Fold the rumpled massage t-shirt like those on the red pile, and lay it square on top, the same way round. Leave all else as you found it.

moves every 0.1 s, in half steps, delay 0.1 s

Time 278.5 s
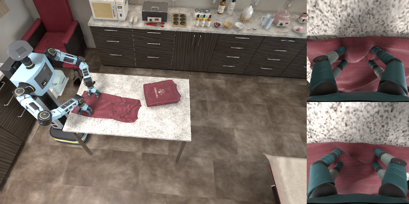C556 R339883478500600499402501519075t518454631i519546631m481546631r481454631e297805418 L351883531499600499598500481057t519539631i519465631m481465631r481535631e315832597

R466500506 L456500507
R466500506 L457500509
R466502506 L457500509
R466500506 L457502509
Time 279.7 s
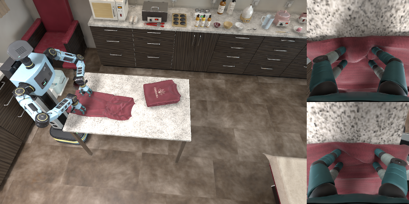C556 R324883481501600499402501519075t518454631i519546631m481546631r481454631e293806414 L331883535500600499598500481057t519539631i519465631m481465631r481535631e308834607

R471500505 L465500507
hold
hold
hold
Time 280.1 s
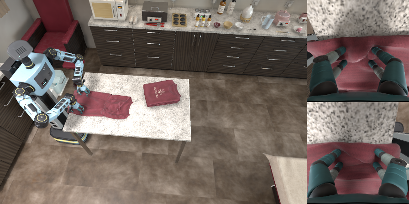C556 R319883482501600499402501519075t518454631i519546631m481546631r481454631e292807414 L325883536500600499598500481057t519539631i519465631m481465631r481535631e306835609

hold
hold
Rm500501500
hold
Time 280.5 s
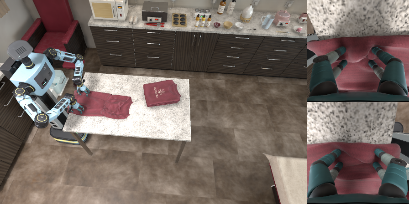C556 R319883482500600499402501519075t518454631i519546631m481546631r481454631e292807414 L325883536499600499598501481057t519539631i519465631m481465631r481535631e306835609

R498496501t500502500i500498500m500499500r500501500 L498496501
R498480501t500505500i500492500m500493500r500507500 L498480501t500501500i500497500m500497500r500502500
R501460502t500509500i500486500m500486500r500514500 L502460499t500503500i500494500m500494500r500505500
R508448498t500514499i500479498m500478498r500521498 L511446498t500504500i500492500m500492500r500507500
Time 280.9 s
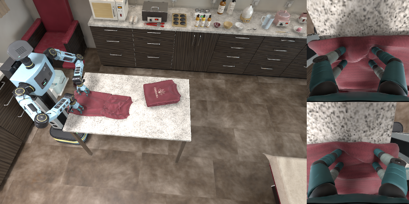C556 R319882482500600499402501519069t518457631i519542631m481544631r481457631e292806413 L325882536499600499598501481058t519539631i519464631m481464631r481536631e306835609

R519444496t500499500i500502500m500501500r500499500 L521444497t500503500i500495500m500495500e528478493
R536448491 L537448497i500497500m500497500e536468491
R494512501 L492512502e494506501
hold
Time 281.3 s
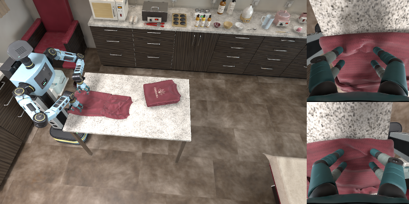C556 R323874481501600499402501519065t518459631i519539631m481540631r481460631e293803413 L329874535499600499598501481067t519542631i519459631m481458631r481542631e311831608

Rm500502500
hold
L497502499
B501500500
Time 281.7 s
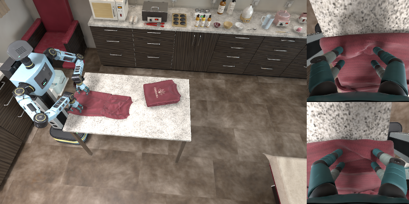C556 R320877482501600499402501519068t518458631i519542631m481542631r481458631e292804413 L325877536499600499598500481068t519542631i519458631m481458631r481542631e308834608

B507500500
B518500500
B529500499
B538500499
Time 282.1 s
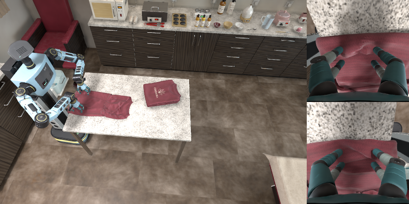C556 R326877481501600499402501519068t518458631i519542631m481542631r481458631e299805412 L332877534500600499598500481068t519542631i519458631m481458631r481542631e315834607

B545500499
B551500500
R498498501 B554500500
B554500499
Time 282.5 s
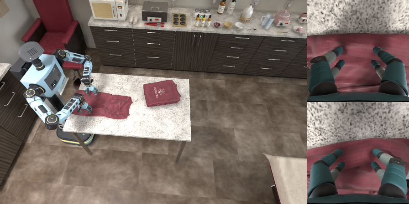C556 R347878477500600499402501520068t518458631i519542631m481542631r481458631e320805408 L354877531499600499598501481068t519542631i519458631m481458631r481542631e336834603

B551500499
B547500499
B540500499
B532500499
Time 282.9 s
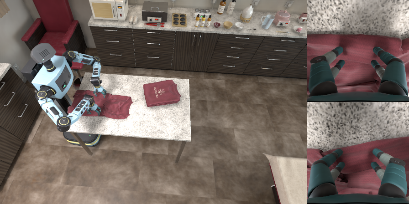C556 R368878474500600499402501520068t518458631i519542631m481542631r481458631e340804405 L374878527499600499598501481068t519542631i519458631m481458631r481542631e356834600

B522500500
B511500500
hold
hold
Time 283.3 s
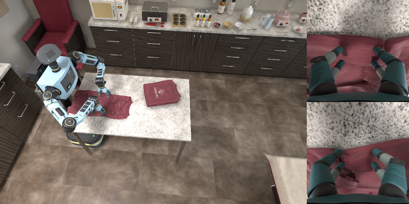C556 R373877473500600499402501520068t518458631i519542631m481542631r481458631e345804404 L380877526499600499598501481068t519542631i519458631m481458631r481542631e362834599

hold
hold
hold
hold
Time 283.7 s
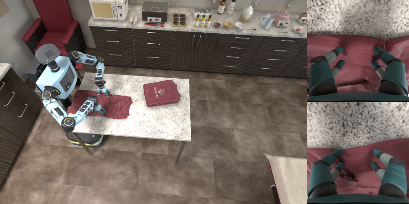C556 R373877473500600499402501520068t518458631i519542631m481542631r481458631e345805404 L379877526499600499598501481068t519542631i519458631m481458631r481542631e362834599

hold
hold
R521486500500498500500 L521484497500498500500
R545472497i500501500m500501500 L546470492i500499500
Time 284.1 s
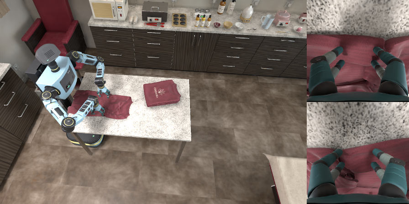C556 R374877473500600499402501520068t518458631i519542631m481542631r481458631e346804404 L380877526499600499598501481068t519542631i519458631m481458631r481542631e363833599

R565462497500496500500 L564460491500496500500e538470482
R571460496501496497500t500499500r500499500 L568458490m500499500r500501500e543462482
R573460495501496497500 L571458491499496498500e540462481
R575464494501496497500 L574460492501496497500e540460481
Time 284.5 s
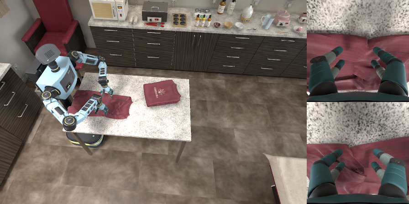C556 R384872472500600499402501518069t518458631i519542631m481542631r481458631e348802406 L390871525499600499598501482068t519542631i519458631m481458631r481542631e367830596

R578470494 L578468492e538458478
R580478495499496498500 L583478487e537462472
R585484495 L587488487499502498500
R587490494 L589492486
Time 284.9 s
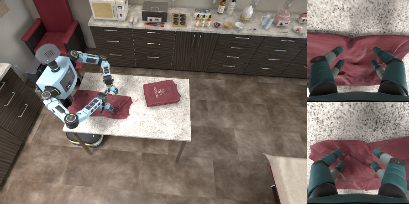C556 R399867471501600499401501515069t518457631i519542631m481542631r481458631e353799411 L405866523499600499599501484068t519542631i519458631m481458631r481543631e375822591

R586492492499498498500 L589494486
R587494491 L586494485499502498500
R586496492501498497500 L589496486
R587496494501498497500 L589496486499502498500
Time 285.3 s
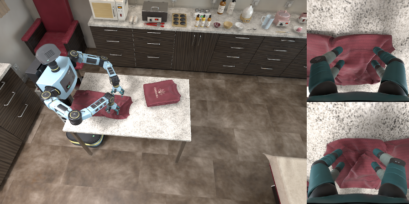C556 R412866470500600499401500514069t518457631i519542631m481542631r481458631e357799416 L419866520499600499598501483068t519542631i519458631m481458631r481543631e378819585

R587498491 L590496487501502497500
R583498491499498498500 L584494489
R559498494 L558494492500502496500
L529496495
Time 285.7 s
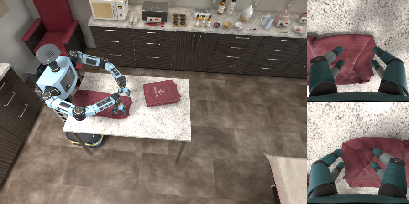C556 R427866468500600499401500513069t518457631i519542631m481542631r481458631e362799426 L433865518498600499598501481068t519542631i519458631m481458631r481543631e382815575

hold
hold
hold
L498500501500500500500
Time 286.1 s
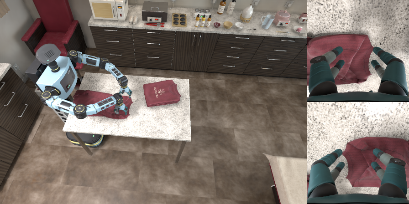C556 R429866468501600499401501513069t518457631i519542631m481542631r481458631e363799430 L436865517500600499598500481068t519542631i519458631m481458631r481543631e383813573

hold
hold
hold
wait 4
R502520499t500503500i500497500m500497500r500503500 L508520507500498500500t500495500i500505500m500505500r500495500
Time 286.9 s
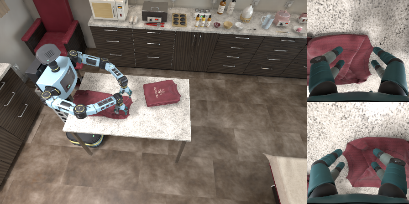C556 R429866468501600499401501513069t518457631i519542631m481542631r481458631e363799430 L436865518500600499598500481068t519542631i519458631m481458631r481543631e383813573

R508538498500504500500t500508499i500488499m500488499r500512499 L520540511500496500500t500489500i500511500m500511500r500489500
R510552497t500505500i500495500m500495500r500504500 L529554513500494500500t500496500i500506500m500506500r500494500
R511554498499506498500t500505500i500496500m500496500r500505500 L529554511t500489499i500517498m500518498r500483498
R508548498t500507500i500491499m500491499r500509499 L521548509t500498500i500503500m500503500r500497500
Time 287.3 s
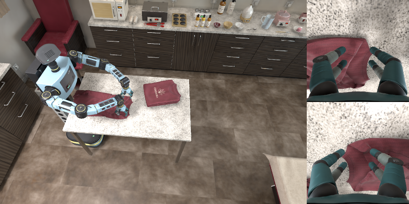C556 R431872468500600499401501515057t518463631i519535631m481536631r481464631e364802432 L440871519499600499599501483054t519535631i519465631m481465631r481535631e383814571

R503542498t500502500i500499500m500499500r500501500 L513540506t500489498i500515497m500515497r500485497
R500534500 L505534504t500500501i500498501m500497501r500502501
R498532501 L500530504
R499530503i500503500 L499528503t500504501r500506501
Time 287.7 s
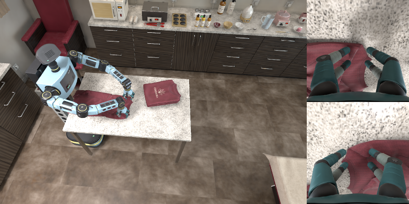C556 R432880468501600498401501516052t518465631i519534631m481534631r481466631e364806436 L442879520499600499599500484041t519529631i519472631m481472631r481528631e382816567

R498526501 L499526503
R497518502m500501500 Li500498500
L497508502
hold
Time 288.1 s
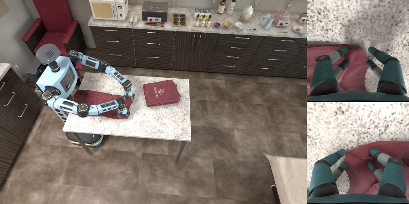C556 R432883468501600498401502516054t518465631i519535631m481535631r481465631e364808437 L442883520500600499599500484046t519531631i519469631m481469631r481531631e382817566

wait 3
R497500499i500500501 L498500501
L498502501
R497502499i500501501
L497504499
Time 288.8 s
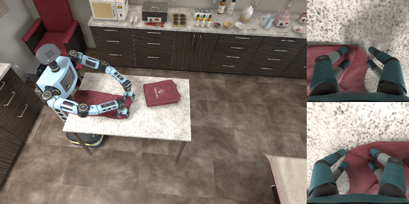C556 R432884468501600498401502516054t518465631i519535631m481535631r481465631e364808437 L442883520500600499599500484047t519531631i519468631m481469631r481531631e381817566

hold
hold
Ri500501500m500501500
R498502501 L498502501
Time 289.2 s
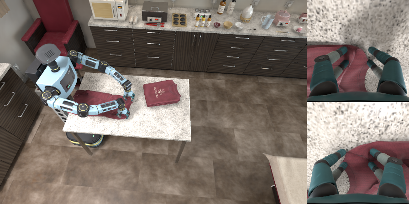C556 R432884468501600498401501516054t518465631i519535631m481535631r481465631e364808438 L442883520500600499599500484047t519531631i519468631m481469631r481531631e381817566

hold
Li500501500m500500499
R497502499502500499500
hold
hold
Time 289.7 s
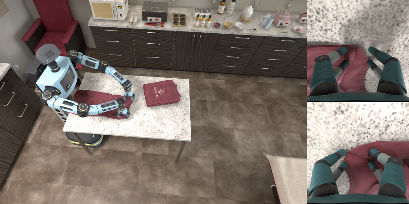C556 R432884468501600499401501516054t518465631i519535631m481535631r481465631e364808438 L442883520499600499599500484047t519531631i519468631m481469630r481531631e381817566

hold
Lm500499501
R498502501501500502500m500501501 L497502499501500502500
R498504501501500506500 L498504501500500504500
R498506501501500509500i500502500 L498506501501500509500
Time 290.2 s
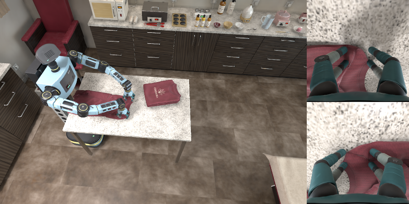C556 R432884468501600499401501516054t518465631i519535631m481535631r481465631e364808438 L442883520499600499599501484047t519531631i519469631m481469631r481531631e381817565

R498506501500500512500m500501500 L498506501500500512500
R498504501501500509500 L497506499502500511500
L498504501
R497506499499500503500
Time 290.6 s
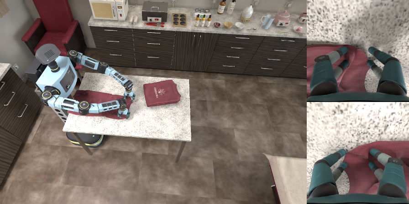C556 R432884468495600500401495516055t518465631i519536631m481536631r481465631e365808445 L442884520493600500598507484047t519532631i519469631m481469631r481531631e382814559

R496506500499500503500m500499499
hold
Ri500499500m500499500r500498501
hold
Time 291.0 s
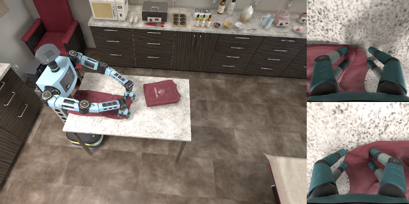C556 R432884468495600500402495516055t518465631i519536631m481535631r481466631e365808446 L443884520493600500598507484046t519531631i519469631m481468631r481531631e382814558

hold
R494504501t500502500i500497500m500497500r500503500 L494504501t500497499i500506499m500506499r500495499
R491504501t500508499i500487498m500487498r500513499 L492504502t500490498i500516497m500516497r500484497
R487504501t500505501i500495500m500495500r500505501 L489504502t500482496i500527492m500527492r500473492
R485502502t500505501i500495500m500495500r500504501 L488502503t500477493i500533487m500533487r500467487
R482502501t500504501i500496501m500496501r500503501 L488500503t500480493i500528487m500529487r500472488
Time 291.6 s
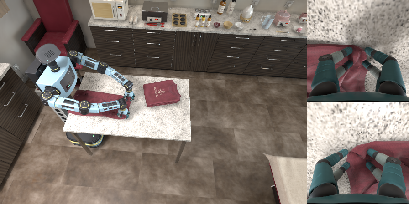C556 R432884468494600500402494516043t518471631i519529631m481528631r481471630e365808443 L442884520492600500598508484009t519515627i519490626m481489626r481510626e382815560

R482502501t500505500 L488500503t500487497i500516494m500518493r500483494
R484502500t500506499i500496500m500495500r500506500 L488502503t500491498i500511496m500515494r500486495
R484502500t500506500i500495500m500495500 L488504503i500510497m500514495r500487496
R485502502t500505500i500495500m500495500r500511500 L486504504t500487495i500517492m500521490r500481491
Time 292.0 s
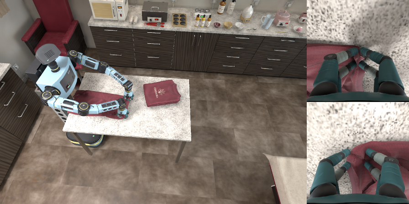C556 R430884468494600500402494516032t518477631i519524631m481523631r481475631e364808440 L440884521492600500598507484002t519511627i519493626m481490627r481509627e382816563

R485502502t500505500m500495500 L486502504m500520490
R487502501t500505500i500489500m500495500r500511500 L487502501t500485494i500519489m500523488r500478488
R487502501t500505500i500494500m500495500r500504500 L488504503i500520488m500523487
R487502501t500505500m500495500r500504500 L488504503t500484493i500521488m500524487r500477487
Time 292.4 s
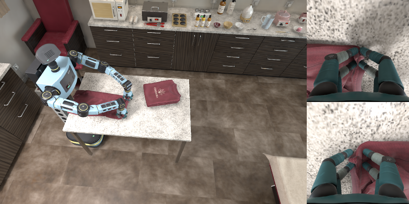C556 R428884469494600500402494516018t518483631i519517631m481517631r481485631e364808438 L439884521492600500598507484001t519511628i519494627m481491628r481509627e381817565

R487502501t500505500i500495500m500495500r500504500 L488504503
R488502500t500505500m500495500 L489502502m500524486
R491502501t500505500i500496501m500495500r500504500 Lt500484492r500476487
Rt500506500i500496501m500495500r500505500 L494504501m500524486
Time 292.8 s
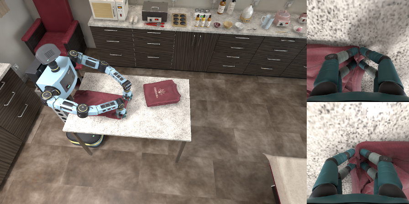C556 R426884469494600500402494516008t518488631i519512631m481513631r481487631e363808436 L437884521492600500598507484001t519511629i519493627m481491628r481509627e381818567

R496504500t500506500i500496501m500495500r500505500 Li500522487
Rt500506500i500495500m500495500r500506500
Rt500507499i500494499m500494499r500506499
Rt500508499i500499499m500493499r500507499 Lm500525485r500476486
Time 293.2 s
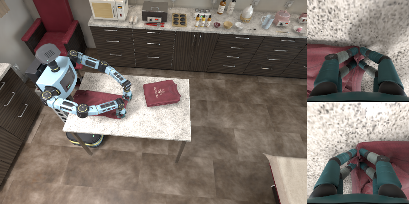C556 R426884469493600500402494516003t518492632i519511632m481510632r481489632e363808436 L437884521492600500598507484001t519511629i519493627m481491628r481509628e381818567

Rt500503499m500493499r500507499
Rt500504498i500497499m500497499r500503499
Rt500512494i500483493m500484492r500516492
Rt500520489i500471485m500472484r500527484
Rt500525485i500465478m500466477r500534477
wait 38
R493498500499500498500 L492496502499500498500
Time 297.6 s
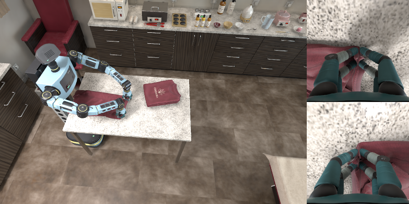C556 R426884469493600500402494516000t518494632i519510631m481508632r481491632e363808436 L437884521492600500598508484001t519511629i519493627m481491628r481509628e381818567

R487490501499500494500 L486488504500500496500
R480478502499500491500 L478478506499500491500
R474468503498500489500 L472468504498500489500
R469460502497500488500 L468460505498500489500
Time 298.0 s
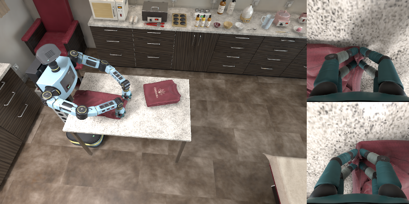C556 R425882469497600499401497516000t518494632i519510631m481508632r481491632e363807432 L436882521495600499599504484001t519511629i519494627m481491628r481509628e381819571

R464456505499500487500 L464454505497498488500
R459452505499498487500 L460452507499498487500
R457448506499500487500 L456448507498500485500
R455444506498500485500 L453444507498500485500
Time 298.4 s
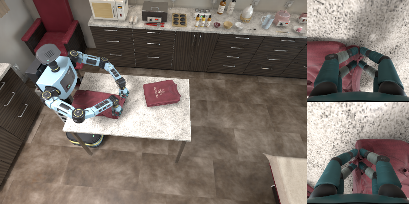C556 R419875470505600498401505516000t518494632i519510631m481508632r481491632e360804423 L430874522504600498599496485001t519511629i519494627m481491628r481508628e380819580

R453440507498500485500 L451440508498500485500
R448440507497500483500 L449438509498500485500
R444438507497500483500 L447438508497500483500
R442440508499500482500 L444436507497500483500
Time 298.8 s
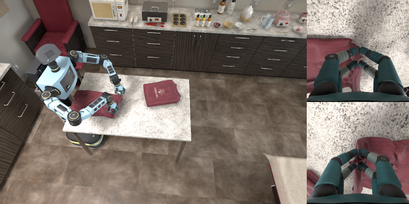C556 R410863471516599496403517516000t518494632i519510631m481508631r481491632e355798413 L421863524515599497598485485001t519511629i519494627m481491628r481509628e377818591

R442438508499498482500 L443434505497500483500
R442438508497498483500 L441436506499500482500
R443438505497500483500 L443438505499500482500
R444438507497500483500 L443440505499500482500r500475485
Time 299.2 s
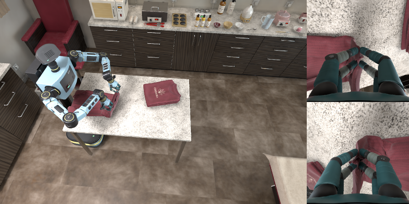C556 R401853472527596495405528515000t518494632i519510631m481508631r481491632e350794407 L412852525526597495595474485001t519511629i519494627m481491628r481509628e376816597

R444440507497500483500 L443440505497498483500t499483492
R444444507497500483500 L444442507498498485500e502478515
R446446506497500483500 L447444508498500485500e505466516
R448450507498500485500 L450448506498500485500i500522487e508456514
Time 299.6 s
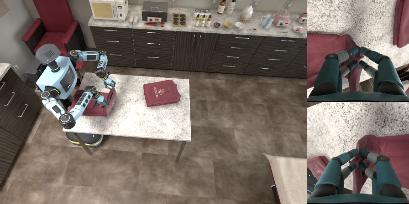C556 R392843473537593494408538515000t518494632i519510631m481508631r481491632e347790404 L403843526535593494592464487001t519510629i519494627m481491628r481509628e376812600

R453452507496500486500 L452450505499500487500e510452510
R456456505497500488500 L456454505499500487500e510450506
R461458504497500488500 L461460504500500488500e510450506
R465466504498500489500 L466464506499500491500e507456508
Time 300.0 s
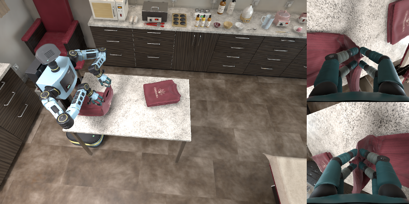C556 R385836474545589493412545514000t518494632i519510631m481507631r481491632e346787403 L396835526543590493589456487001t519511629i519494627m481492628r481509628e377804602

R470472504498500492500 L471470505499500494500e505464504
L480480502500500496500r500474485
R489490502 L489490502
hold
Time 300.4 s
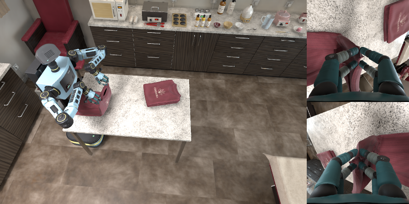C556 R382832475548587492414548514000t518494632i519510631m481507631r481491632e346785403 L393831527546588493588453487001t519511629i519494627m481492628r481509629e378800602

Lm500525485
hold
hold
Lr500474484
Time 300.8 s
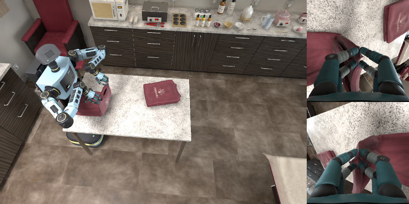C556 R382832475548588492413548514000t518494632i519510631m481507631r481491632e346785403 L393831527546589493588453487001t519511629i519494627m481491628r481509629e378800602

hold
hold
R500500500
R501500502 L502500499 B498500500
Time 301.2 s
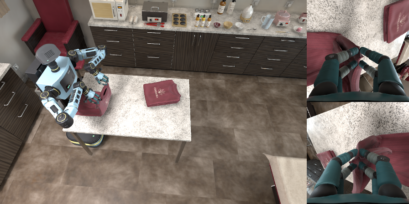C556 R382832475548588492413548514000t518494632i519510631m481507631r481491632e346785403 L393831527546589493588454487001t519511629i519494627m481491628r481509629e378800602

R503500501 L503500498 B497500500
R504498500 L503498498 B497500500
R506498499 L506498499 B496500500
R511498498 L511498498 B495500500
